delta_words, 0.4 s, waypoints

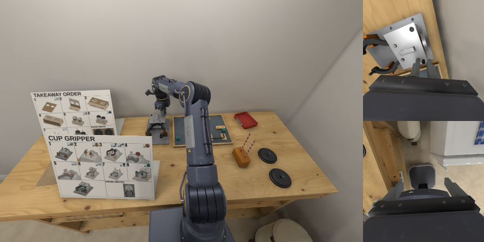R 406 432 -90, 0 100 0, 11 0 -99, 110. L -115 602 669, 0 100 0, 35 0 94, 17. Base. Head 84 45. Camera 686, 0 71 71, 100 0 0

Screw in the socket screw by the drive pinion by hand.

R right 0 tipaway 0 L left 1 tipaway 0 close 3 B500500500
